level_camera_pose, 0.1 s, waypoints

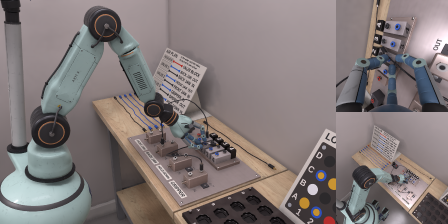R 117 689 1134, 71 70 8, -70 71 -9, 19, tips 0 -18 146, 15 9 147, -15 9 146. Camera 755, -1 44 90, 100 2 0
R529672534571570508430571491019t500500500i500500500m500500500

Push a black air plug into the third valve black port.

R530673534571570510431572491019
